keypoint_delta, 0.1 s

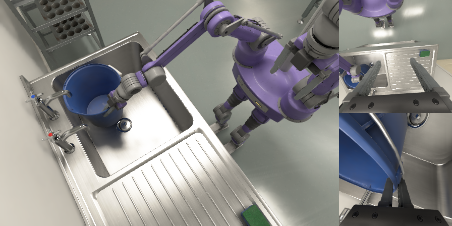R -286 1026 447, -61 77 -20, 59 27 -76, 9. L 308 522 317, 0 100 0, 53 0 -85, 80. Camera 1901, 1 92 40, 100 -2 0

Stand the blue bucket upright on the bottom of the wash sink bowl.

R502507500503501496492497511 L500500500
